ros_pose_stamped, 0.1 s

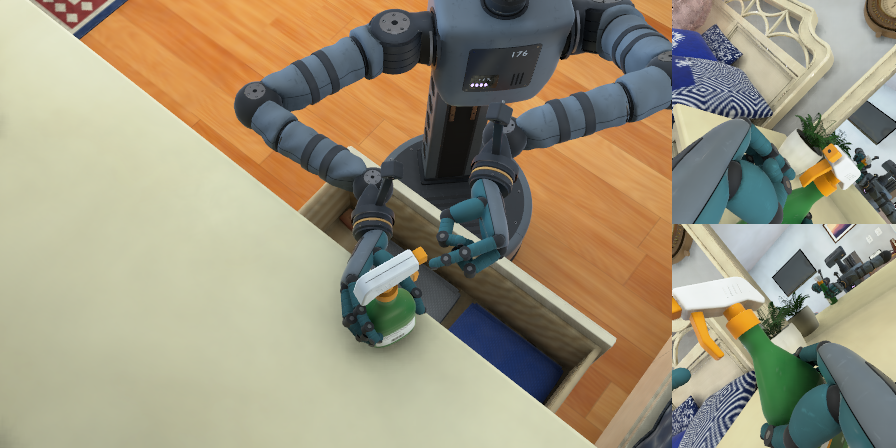R 586 -235 600, 86 50 -9, 51 -82 26, 63, tips 16 12 124, 21 97 126, 4 84 125, -14 87 122, -28 91 109. L 540 -181 685, 49 -87 -9, -87 -48 -13, 0, tips 21 -44 80, 17 -48 125, 6 -43 74, -10 -40 66, -22 -38 60. Camera 881 -297 1555, -42 -1 -91, 7 100 -5
right_pose: {position: {x: 0.5863, y: -0.2348, z: 0.6003}, orientation: {x: -0.682, y: -0.284, z: -0.668, w: 0.090}}
right_gripper: {position: 0.0634}
right_thumb: {thumb_x: 0.0161, thumb_y: 0.0122, thumb_z: 0.1241}
right_index: {index_x: 0.0213, index_y: 0.0971, index_z: 0.1258}
right_middle: {middle_x: 0.0041, middle_y: 0.0840, middle_z: 0.1251}
right_ring: {ring_x: -0.0136, ring_y: 0.0870, ring_z: 0.1222}
right_little: {little_x: -0.0277, little_y: 0.0908, little_z: 0.1087}
left_pose: {position: {x: 0.5396, y: -0.1814, z: 0.6853}, orientation: {x: 0.612, y: -0.410, z: 0.605, w: 0.303}}
left_gripper: {position: 0.0000}
left_thumb: {thumb_x: 0.0212, thumb_y: -0.0444, thumb_z: 0.0801}
left_index: {index_x: 0.0171, index_y: -0.0483, index_z: 0.1247}
left_middle: {middle_x: 0.0060, middle_y: -0.0433, middle_z: 0.0741}
left_ring: {ring_x: -0.0100, ring_y: -0.0402, ring_z: 0.0664}
left_little: {little_x: -0.0221, little_y: -0.0383, little_z: 0.0602}

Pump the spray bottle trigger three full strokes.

right_pose: {position: {x: 0.5864, y: -0.2350, z: 0.5967}, orientation: {x: -0.680, y: -0.290, z: -0.668, w: 0.083}}
right_gripper: {position: 0.0480}
right_thumb: {thumb_x: 0.0165, thumb_y: 0.0471, thumb_z: 0.1160}
right_index: {index_x: 0.0204, index_y: 0.0853, index_z: 0.1278}
right_middle: {middle_x: 0.0048, middle_y: 0.0755, middle_z: 0.1240}
right_ring: {ring_x: -0.0126, ring_y: 0.0860, ring_z: 0.1222}
right_little: {little_x: -0.0269, little_y: 0.0853, little_z: 0.1106}
left_pose: {position: {x: 0.5415, y: -0.1879, z: 0.6849}, orientation: {x: 0.612, y: -0.410, z: 0.605, w: 0.303}}
left_index: {index_x: 0.0166, index_y: -0.0487, index_z: 0.1248}
left_middle: {middle_x: 0.0060, middle_y: -0.0431, middle_z: 0.0739}
left_ring: {ring_x: -0.0100, ring_y: -0.0402, ring_z: 0.0669}
left_little: {little_x: -0.0219, little_y: -0.0387, little_z: 0.0606}
